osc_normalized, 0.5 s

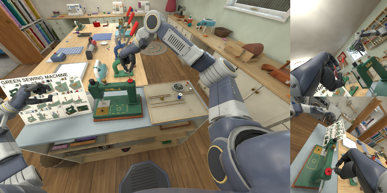R 554 -15 324, 0 5 -100, 34 94 5, 0, tips 15 39 124, 16 54 125, 7 45 63, -10 43 56, -22 41 51. L 515 364 273, 46 -79 -41, -23 34 -91, 12, tips 17 -28 106, 17 -66 108, 6 -43 74, -10 -40 66, -21 -39 59. Base. Head -11 50. Camera 110 -14 622, 63 -13 -77, -20 -98 0

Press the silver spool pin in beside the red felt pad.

[-0.012, -0.005, -0.001, 0.000, 0.000, 0.000, 1.00, 0.000, 0.000, 0.000, 0.000, 0.000, 0.000, 0.000, 0.000, 0.000, 0.000, 0.000, 0.000, 0.000, 0.000, 0.000, 0.000, 0.000, 0.000, 0.000, 0.000, 0.000, 0.75, 0.000, 0.000, 0.000, 0.000, 0.000, 0.000, 0.000, 0.000, 0.000, 0.000, 0.000, 0.000, 0.000, 0.000, 0.000, 0.000, 0.000, 0.000, 0.000, 0.000]
